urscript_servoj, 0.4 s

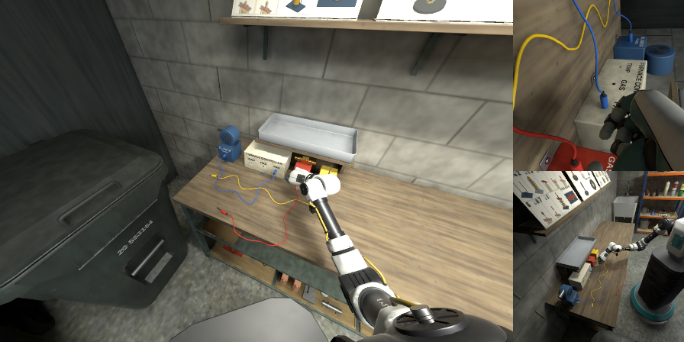R joints 16 24 94 32 -51 -69, 593 -376 82, 58 -43 -69, 60 80 0, 14, tips 17 26 106, 17 68 108, 6 43 74, -10 40 66, -22 39 60. Torso joints 330. Base. Camera 96 -27 676, 70 -20 -68, -27 -96 1
servoj([0.2860, 0.4132, 1.6443, 0.5586, -0.8956, -1.2089])
rq_move(218)
set_thumb([0.017, 0.026, 0.106])
set_index([0.017, 0.068, 0.108])
set_middle([0.006, 0.043, 0.074])
set_ring([-0.010, 0.040, 0.066])
set_little([-0.022, 0.039, 0.060])
set_torso([0.330])
set_base([0.000, 0.000, 0.0000])

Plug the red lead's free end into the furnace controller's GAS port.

servoj([0.2718, 0.4137, 1.6836, 0.5448, -0.9163, -1.1851])
set_index([0.017, 0.067, 0.108])
set_middle([0.006, 0.044, 0.074])
set_ring([-0.010, 0.041, 0.065])
set_little([-0.021, 0.040, 0.059])
set_base([0.000, 0.000, -0.0003])
